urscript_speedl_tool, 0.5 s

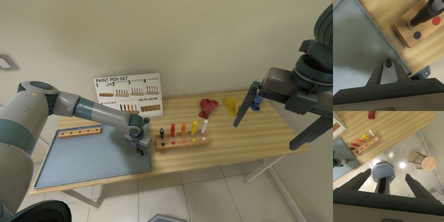R 259 327 216, 0 100 -1, 86 0 -51, 128. L -142 775 381, 0 100 -1, 93 0 -36, 40. Base. Camera 815, 0 75 67, 100 0 0

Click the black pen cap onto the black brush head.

speedl(in_tool([0.000, 0.000, 0.000, 0.00, 0.00, 0.00]), a=5) # right
rq_move(0) # right
speedl(in_tool([0.001, 0.002, 0.000, 0.00, 0.00, 0.00]), a=5) # left
rq_move(176) # left
set_base([0.000, 0.000, 0.000])
